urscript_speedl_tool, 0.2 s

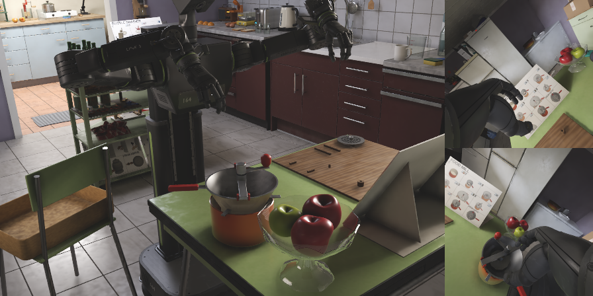R -37 343 1172, 18 98 5, 55 -6 -83, 50, tips 13 8 104, 20 70 105, 5 70 105, -8 34 55, -18 33 50. L 345 272 1413, 10 97 -24, -39 26 88, 42, tips 12 -12 104, 20 -66 105, 5 -67 105, -8 -34 55, -18 -33 50. Camera 671, -2 37 93, 100 4 0

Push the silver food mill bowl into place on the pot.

speedl(in_tool([0.000, 0.000, 0.000, 0.00, 0.00, 0.00]), a=5) # right
rq_move(98) # right
set_thumb([0.000, 0.000, 0.000]) # right
set_index([0.000, 0.000, 0.000]) # right
set_middle([0.000, 0.000, 0.000]) # right
set_ring([0.000, 0.000, 0.000]) # right
set_little([0.000, 0.000, 0.000]) # right
speedl(in_tool([0.046, 0.001, 0.040, 0.08, 0.09, 0.16]), a=5) # left
rq_move(134) # left
set_thumb([0.000, -0.015, 0.000]) # left
set_index([0.000, 0.015, 0.000]) # left
set_middle([0.000, 0.014, 0.000]) # left
set_ring([0.000, 0.000, 0.000]) # left
set_little([0.000, 0.000, 0.000]) # left
